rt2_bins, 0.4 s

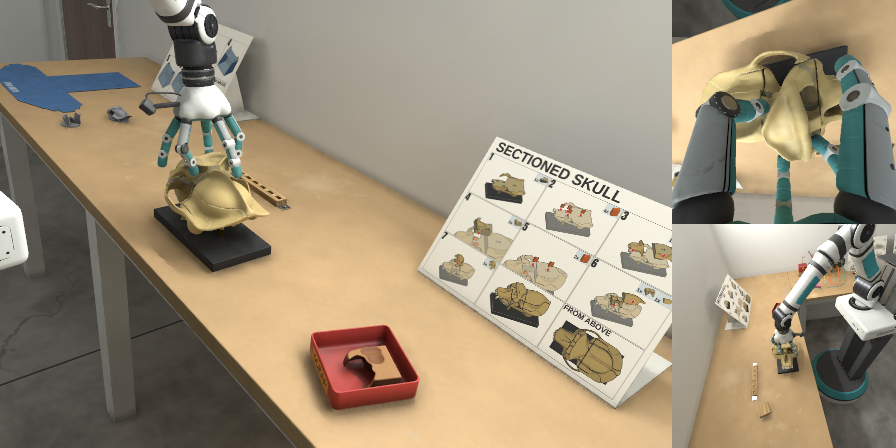R 570 86 1035, 2 -16 -99, 96 27 -2, 71, tips 0 -42 146, 89 -29 145, 25 35 146, -27 36 147, -89 -29 145. Base. Camera -46 -749 1461, 69 56 -46, 67 -74 11

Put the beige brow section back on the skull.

0 128 128 123 128 128 128 165 128 128 128 128 128 128 128 128 128 128 130 128 128 128 128 128 128 128
